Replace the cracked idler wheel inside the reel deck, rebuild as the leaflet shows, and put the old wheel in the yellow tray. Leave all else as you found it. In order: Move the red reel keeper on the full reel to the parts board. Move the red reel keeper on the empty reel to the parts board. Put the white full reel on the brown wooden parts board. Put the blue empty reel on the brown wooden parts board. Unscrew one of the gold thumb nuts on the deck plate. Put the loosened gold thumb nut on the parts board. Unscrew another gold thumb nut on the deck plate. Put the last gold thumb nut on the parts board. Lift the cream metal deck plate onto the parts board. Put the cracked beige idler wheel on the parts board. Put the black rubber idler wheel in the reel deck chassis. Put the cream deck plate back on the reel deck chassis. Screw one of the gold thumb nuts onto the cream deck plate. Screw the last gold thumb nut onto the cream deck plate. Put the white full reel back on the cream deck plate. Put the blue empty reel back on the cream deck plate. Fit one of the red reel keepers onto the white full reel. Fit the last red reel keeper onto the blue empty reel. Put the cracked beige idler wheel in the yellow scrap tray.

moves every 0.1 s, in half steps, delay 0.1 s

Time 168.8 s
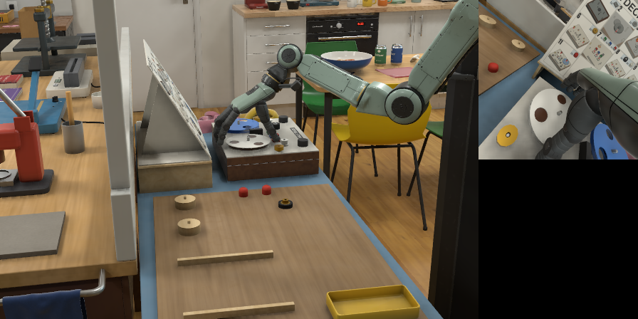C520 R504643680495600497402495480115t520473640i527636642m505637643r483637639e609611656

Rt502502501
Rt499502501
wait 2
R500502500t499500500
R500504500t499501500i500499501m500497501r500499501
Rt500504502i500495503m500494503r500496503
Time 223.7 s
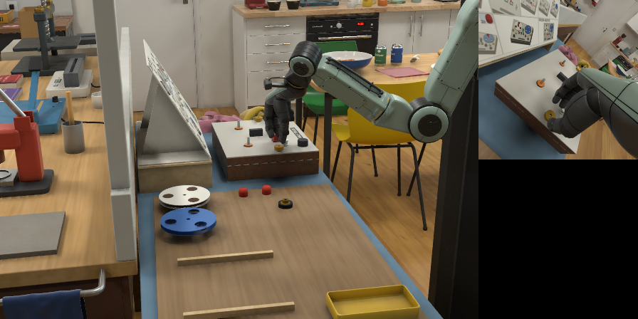C520 R526637670500600500466500594033t520530648i530582650m508582649r486548580e618617636

R499528498t500508500i500493500m500492500
R500518500t500510500i500490500m500490500
Rt500502500i500499500m500499500r500500499
Rt501510497i499498499m500498498r500500497
Rt502521493i499494497m499494496r500500496
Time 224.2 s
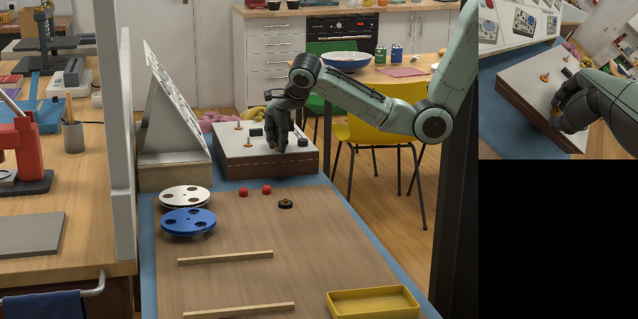C520 R526642669500600500466500594021t519535649i530575650m508575650r486548579e619618636

Rt503527490i499489496m499490495
Rr500500497
R500498503500498500500t503527490i498488496m500489496r500500497
R500498503500478500500r500500497
R500498503500458500500r500501497
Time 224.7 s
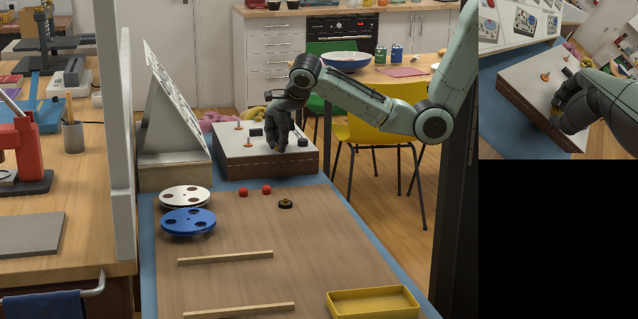C520 R526643669500600500463500593016t519538648i531574649m507573648r486548574e621619637

R500498503500450500500r500501497
R498500501498446501500r500501497
R498500501498440501500
R498498501501434502500m500491496r500501498
R497498502501430502500
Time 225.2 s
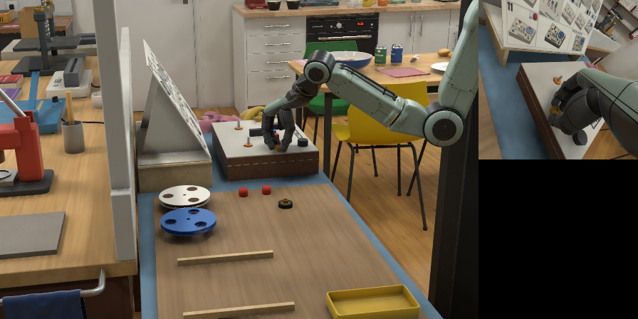C520 R526643669501600500422501562016t522538648i530574649m507572648r486550570e629621639

R497500502498430501500
R498500501498430501500t499526490r500501499
R498500501500428500500
R496500501500428500500
R497500500498426501500
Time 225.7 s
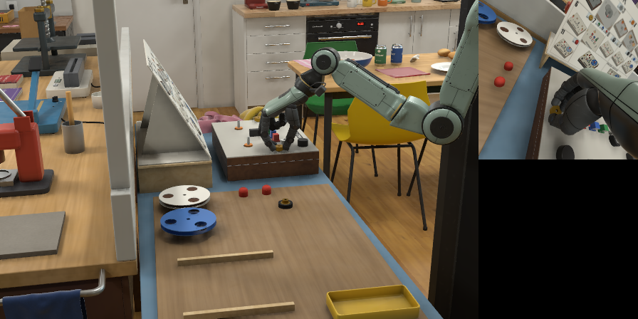C520 R526643669501600501400501499016t521538648i530574649m507572648r486551568e627620645

R497500500498422501500
R496500501498436501500
R497500500500468500500
hold
hold
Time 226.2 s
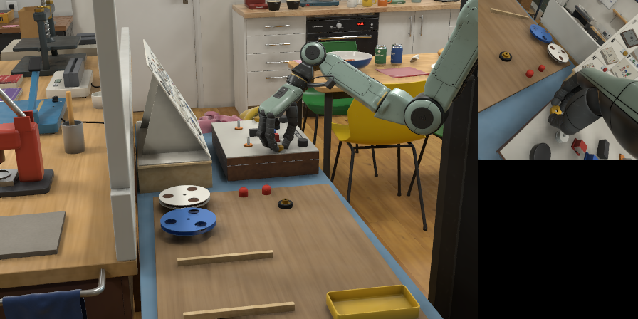C520 R526642669500600501413500451016t521539648i530574649m508572648r486551568e621617651

R493496498495510506500t499521493i499491497m500493497
R490494497493518513500t499508498i499496499m500497499
R486492495494522515500t500501500i500501500m500501500
R484490495495524516500t501501499
R484492495493522518500t501504499i500503501m500503501
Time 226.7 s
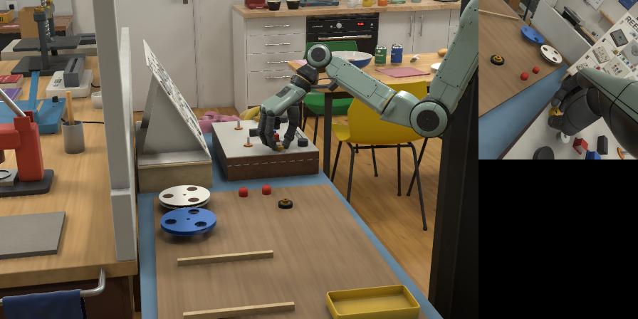C520 R525641669492600497407491463022t520531649i530573648m508572648r486551568e627619649

R483492498495520516500t501507498i500503500m500502500
R474494505497514510500t501509498i500504500m500503500
R463496511t500508497i500507500m500507500r500499503
R454498510t499508498i500511501m500511501r500499506
R454500500500500503500t500508498i500513501m500513502r500499506
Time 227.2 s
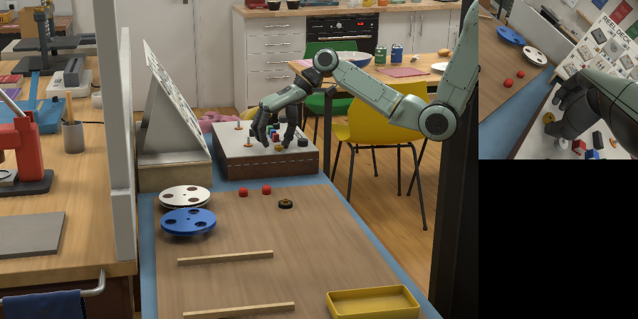C520 R519640671483598495405482475042t517518649i530580649m508579648r486551570e626619649

R465502484t504502499i500513501m500513501r500499507
R479500473t504495500i500509500m500510501r500499506
R494498469t501493501i500504500r500499504
R507500470t502493501r500499502
R519502475t502492501
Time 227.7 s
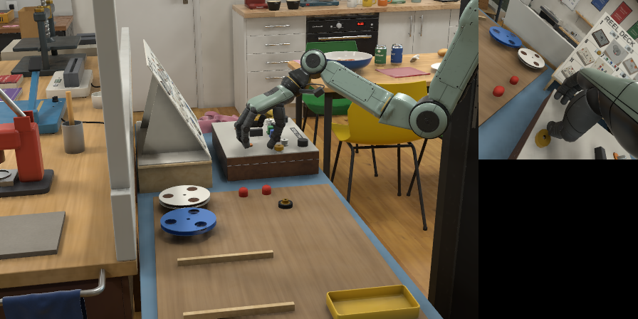C520 R512640666482598495405481475053t518523648i530596650m508595650r487549579e624619647

R528502484t503490501
R534502499t502489501
R534502512t501486501
R524500525t497486501
R510502533t494489500
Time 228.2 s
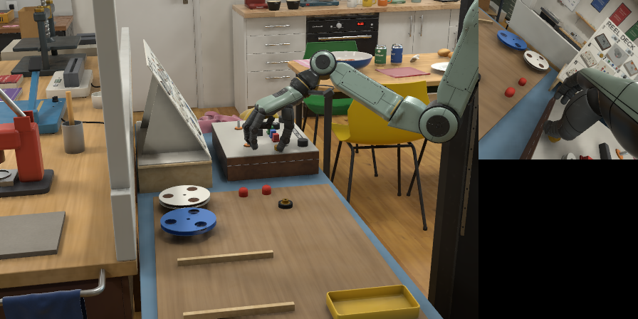C520 R519640664482598495405481475060t525516649i530595650m508595650r487548579e630621646

R493500533t494496500
R482500526t496500500
R477500513t497503500
R473500501t499506500
R473500488t500508500
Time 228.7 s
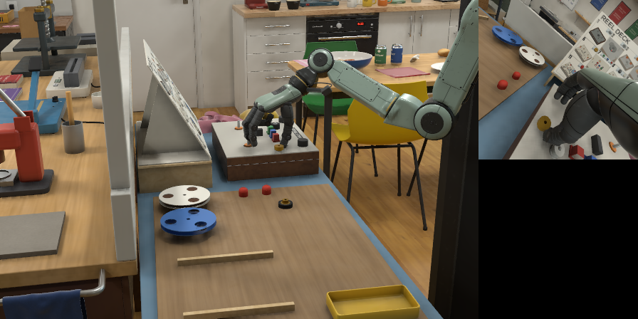C520 R516640671482598495405481475068t516508649i530595650m508595650r487548579e625619649

R477500477t503509500
R489502468t505510500
R505502464t508508500
R521502469t510504501
R533500480t510498501
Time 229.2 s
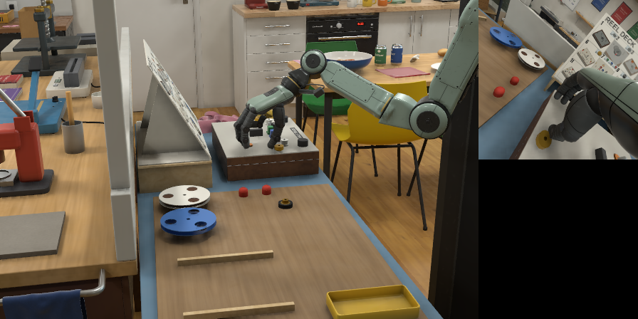C520 R513640665482598495405481475053t515523648i530595650m508595650r487548579e625619647

R536502498t507494501
R533502513t503491501
R521502524t499490501
R510502530t495489500
R497502532t492491500
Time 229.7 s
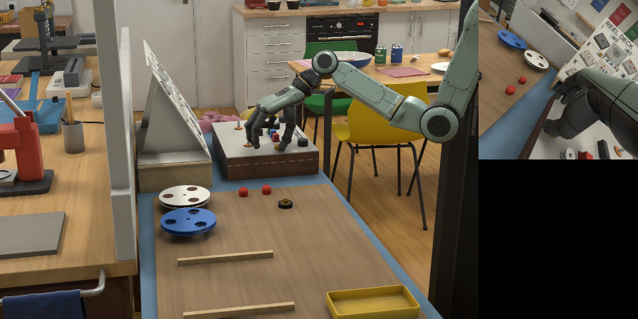C520 R520640666482598495405481475057t529519649i530595650m508595650r487548579e629620646

R483502531t489495500
R473502521t488501500
R468500507t491507500
R470500487t495509499
R479500476t500509500
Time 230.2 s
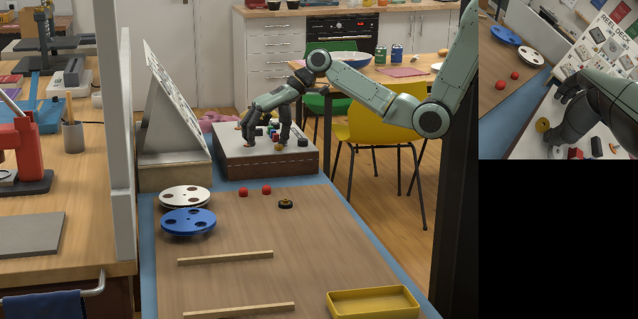C520 R514640671482598495405481475066t515511649i530595650m508595650r487548579e624618649

R493500468t503507500
R506500465t506506500
R521502471t509503501
R531502481t510497501
R535502496t509493501
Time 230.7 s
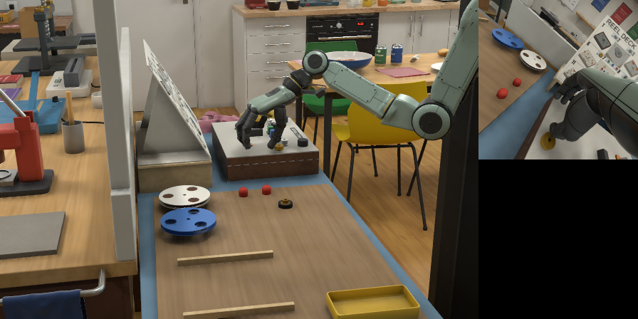C520 R514640664482598495405481475050t515527647i530595650m508595650r487548579e627620646

R534504512t506489501
R525502526t501487501
R513502533t496486501
R495502534t493489501
R482502529t490494500
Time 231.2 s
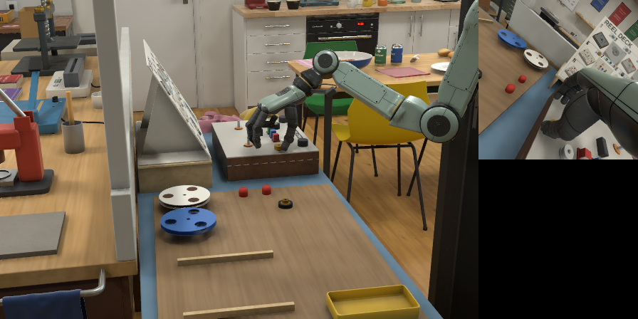C520 R520640667482598495405481475064t528512649i530595650m508595650r487548579e629620647

R473502518t490501500
R468500504t492506500
R472500489t495509500
R477500477t499511500
R491500469t503511500
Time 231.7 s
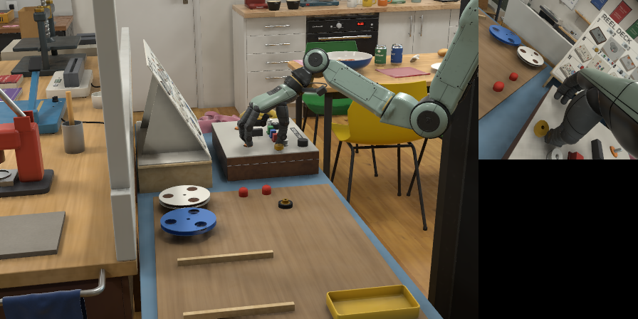C520 R513640670482598495405481475067t512509648i530595650m508595650r487548579e623618649

R506502465t507510500
R520502470t510506501
R531502479t512499501
R536502495t510493501
R534504512t507490501
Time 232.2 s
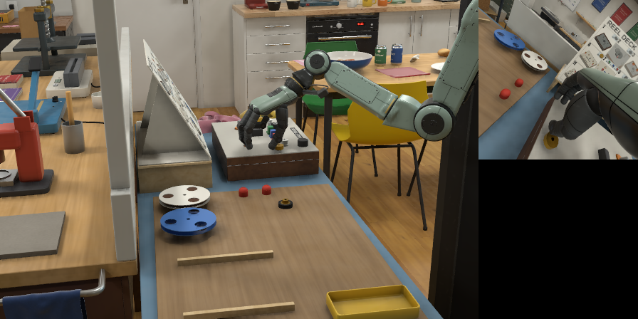C520 R516640663482598495405481475049t520528648i530595650m508595650r487548579e628620646

R524504525t502488501
R513504530t497487501
R505502524t493489501
Rt490494500
Rt490499500
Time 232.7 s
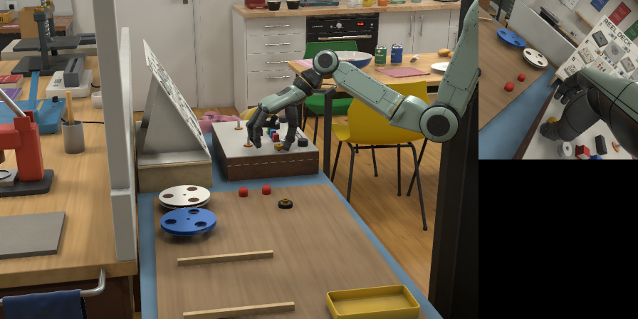C520 R520640668482598495405481475065t526511649i530595650m508595650r487548579e629620647

Rt493502499
R498500501t496504499
R492500509t498505500
R483500518t499506500
R474500515t499507500
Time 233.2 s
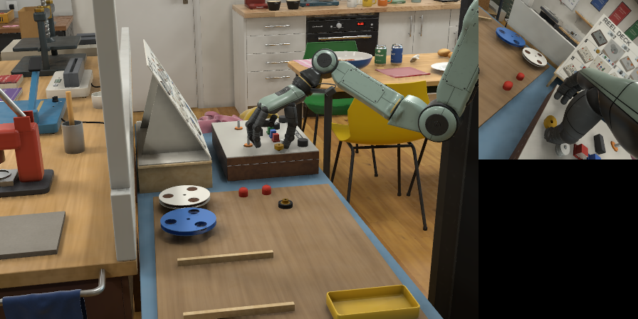C520 R519640669482598495405481475066t517510648i530595650m508595650r487548579e628620648

R468500504t500509500
R470500487t503509500
R479500476
R493500468t506505500
R506500465t507503500
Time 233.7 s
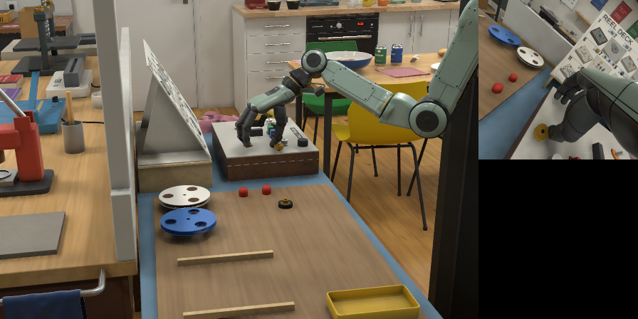C520 R512640668482598495405481475056t514520648i530595650m508595650r487548579e623618648

R521502471t508499501
R531502481t507494501
R535502496t505491501
R531502511t502489501
R522504526t499488501
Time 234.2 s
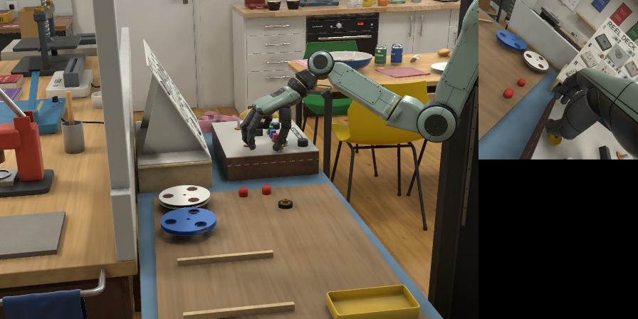C520 R518640663482598495405481475052t526524648i530595650m508595650r487548579e629620645

R511504532t495489501
R497502532t492492500
R483500528t491498500
R474500515t494503499
R468500501t497505500
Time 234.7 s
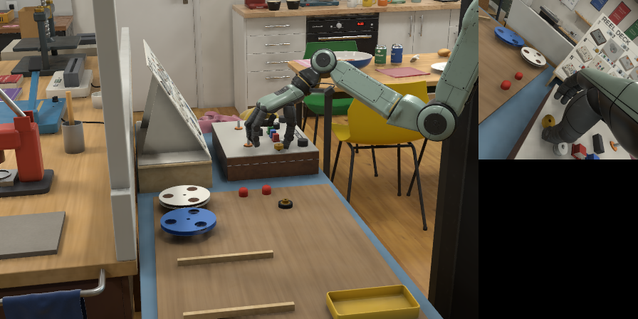C520 R518640671482598495405481475067t519509649i530595650m508595650r487548579e626619649

R473500488t500506500
R480500477t502506500
R493502468t504506500
R506502465t506503500
R521502471t508500501
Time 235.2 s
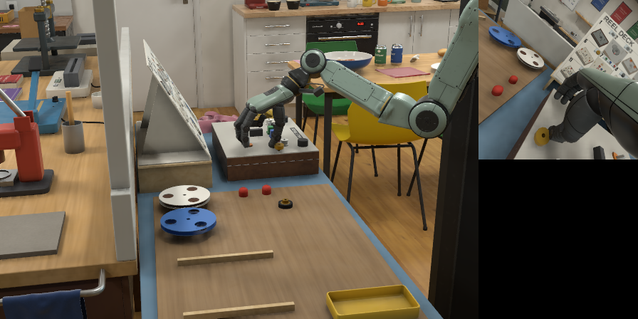C520 R512640667482598495405481475058t513518648i530595650m508595650r487548579e623618648

R533504480t509496501
R538504497t507492501
R534504512t503491501
R521502524t499492500
R509502531t497494500
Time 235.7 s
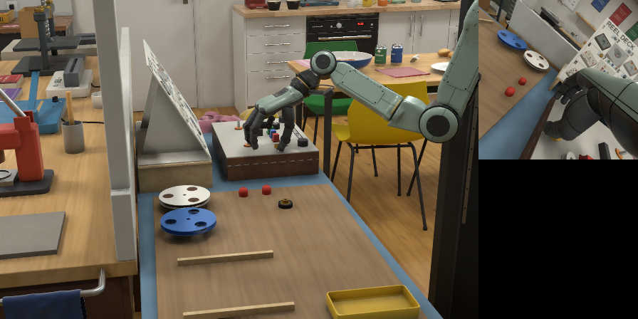C520 R519640664482598495405481475059t525517649i530595650m508595650r487548579e630621646

R496500531t495497500
R484500525t495501500
R474500515t495505500
R470500503t497507500
R472502486t500508500
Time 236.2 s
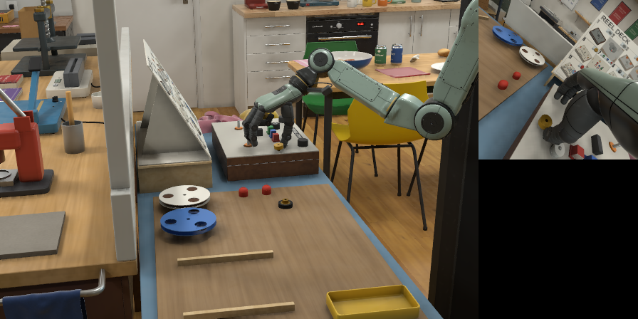C520 R516640671482598495405481475065t517511649i530595650m508595650r487548579e625619649

R479502476t502507500
R493502468t504505500
R507502467t505502500
R522502473t506499500
R531502481t507495501
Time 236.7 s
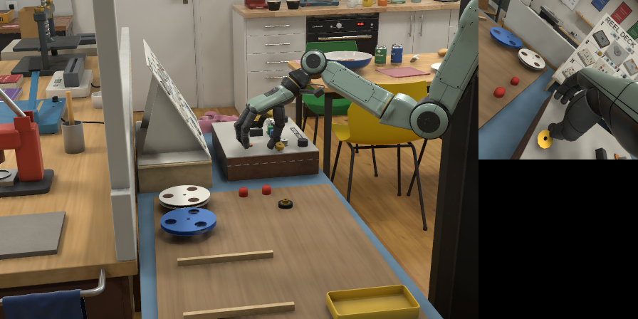C520 R513640665482598495405481475052t515525648i530595650m508595650r487548579e625619647

R536504495t506490501
R534502512t503489501
R524500525t499491500
R512502529t496500500i500498500m501498500
R511504522502500493500t495501500i500495500m501494500
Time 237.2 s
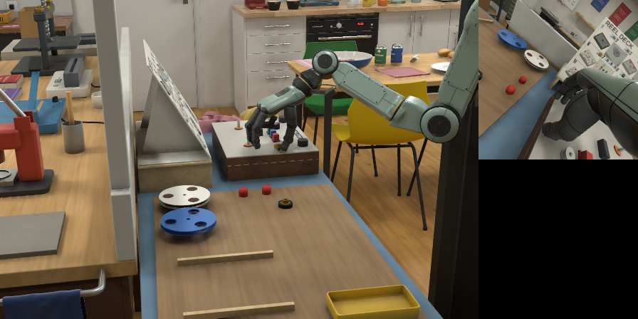C520 R520640666482598495405481475062t525514649i530595650m508595650r487548579e630620646

R517504512505500486500t495502500i500492500m500491500
R516504505505500484500i500490500m500494500
R514502502504500482500i500495500m500494500
R511502502504500482500i500495500m500495500
R510502503503500485500t500506499i500499499m500498499
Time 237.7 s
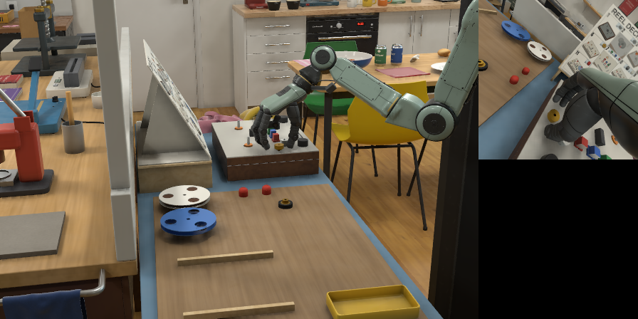C520 R524641669493600498403493475051t520515649i530585650m508586650r487548579e627620647

Rt500503500i500499500m500499500
Rt500505500i500499500
Rt500506500
Rt500509500i500495500m500496500
Rt500510500i500493500m500492500
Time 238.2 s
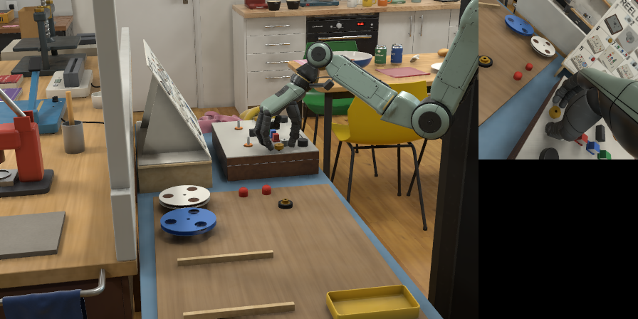C520 R526641669500600500403500475041t520523648i530582650m508583650r487548579e625619648

Rt500511500i500490500m500490500
Rt500511500i500496500m500494500
Rt500510500i500495500m500495500
Rt500502499i500498499m500497498
Rt501508497i499493498m499493497r500500497
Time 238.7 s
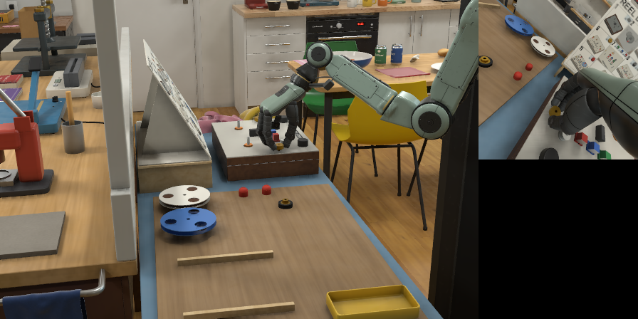C520 R526641669500600500403500475019t520536649i531574650m508573651r487548579e625619648

Rt502516494i498491496m499491495r500500496
hold
Rt502518495i499490497m500491497r500500497
R502500499t501518495r500500497
Rr500500497
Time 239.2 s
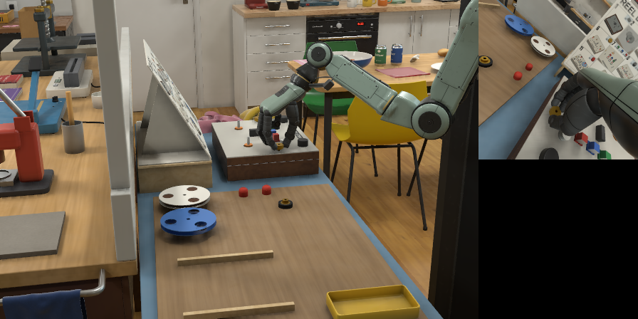C520 R526641669500600500403500475016t520536648i531572649m508571649r487548575e625619648

Rr500501497
Rr500501497
hold
R500498500r500501497
R500492500
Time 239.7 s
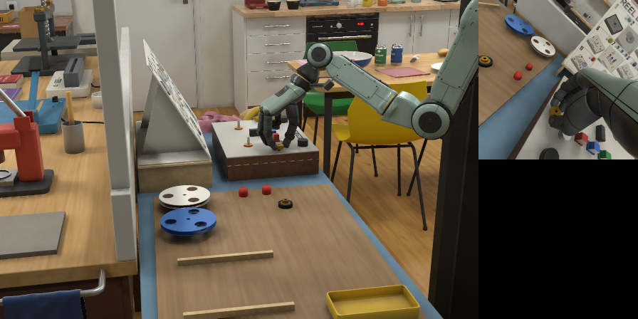C520 R526641669500600500403500475016t520537648i531572649m508571650r487549570e625619648

R501488502
R501488502r500502499
R500490500
hold
hold
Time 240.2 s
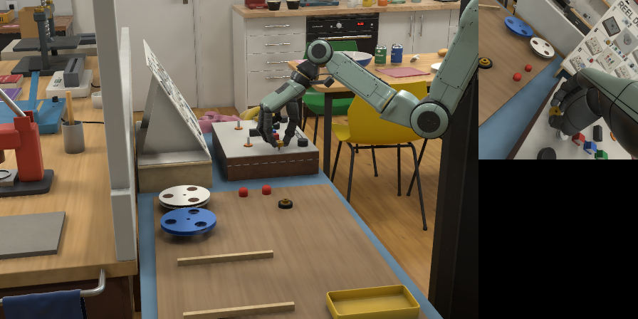C520 R526639670500600500403499475016t520536648i531572649m508571650r486552567e624618649

R502496499
R502490499
R500482497
R503470478502502499500
R508466451502504499500
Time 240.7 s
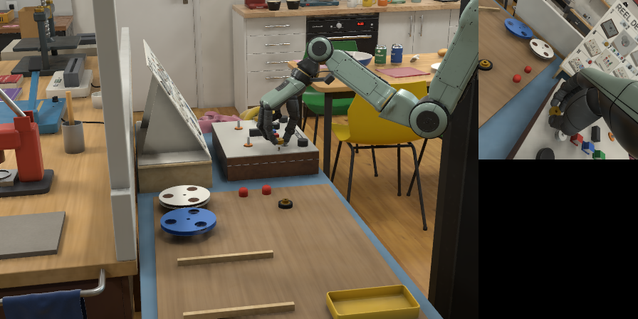C520 R526636669500600500403500475016t520536648i531572649m508571650r486552567e623618648

R511484426500508500500
R515508411499510498500
R515532411499510498500
R511552419500508500500
R511564426498508501500
